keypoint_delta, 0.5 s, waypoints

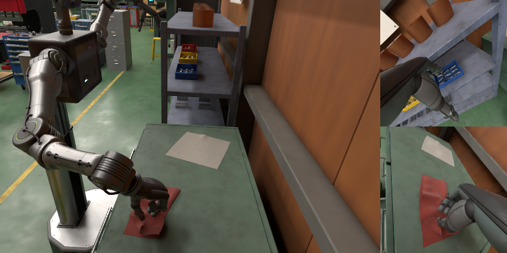R -105 597 548, -4 100 -4, 71 6 70, 17, tips 18 38 148, 28 73 149, 8 73 149, -12 48 79, -25 46 71. L -248 210 1698, 0 100 0, -100 0 2, 114, tips 18 13 147, 25 -124 148, 5 -125 149, -15 -125 145, -33 -123 122. Camera 1707, 2 47 88, 100 -5 0

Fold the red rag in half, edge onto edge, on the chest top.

R501505500505501504494500494t500506499i500496499m500496499r500500499l500500499 L500500500500500500500500500t500500500
